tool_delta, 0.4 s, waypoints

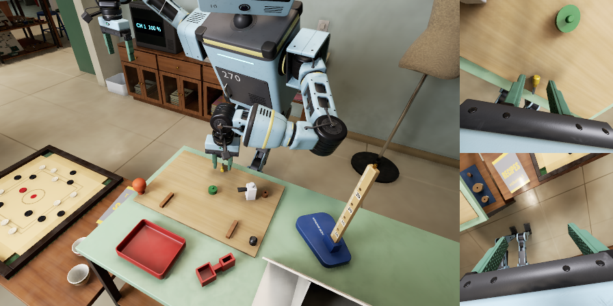R -399 323 965, 0 100 0, -82 0 57, 110. L 0 598 658, 1 100 8, -99 0 11, 40. Base. Camera 638, 3 63 77, 100 -4 0

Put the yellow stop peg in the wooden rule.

R500500500 L499500518500501500500
